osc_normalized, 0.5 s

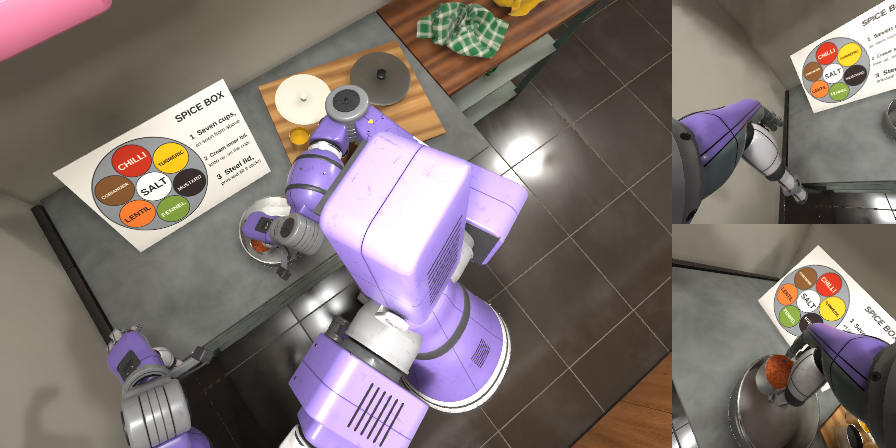R 397 34 138, 0 -1 -100, 99 15 0, 34, tips 15 14 124, 15 80 125, 6 45 63, -10 43 56. L 391 317 325, 0 0 -100, -100 0 0, 96, tips 15 12 123, 21 -106 124, 4 -106 125, -13 -107 122. Base. Camera 180 131 1060, 9 -24 -97, -84 -54 5

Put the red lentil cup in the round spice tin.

[-0.005, 0.031, -0.090, 0.000, 0.000, 0.000, 0.62, 0.000, 0.000, 0.000, 0.000, 0.000, 0.000, 0.000, 0.000, 0.000, 0.000, 0.000, 0.000, 0.000, 0.000, 0.000, 0.000, 0.000, 0.000, -1.00, 0.000, 0.000, 0.000, 0.000, 0.000, 0.000, 0.000, 0.000, 0.000, 0.000, 0.000, 0.000, 0.000, 0.000, 0.000]
